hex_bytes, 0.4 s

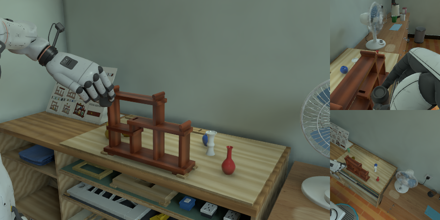R -198 221 926, 33 79 51, 84 -1 -54, 21, tips 20 36 177, 21 94 178, 10 64 89, -14 61 79, -31 60 72. Base. Camera 475, 0 28 96, 100 0 0

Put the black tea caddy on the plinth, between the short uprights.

6FA800954800800800F4A800800800800800800800800800800800800800800800800800800
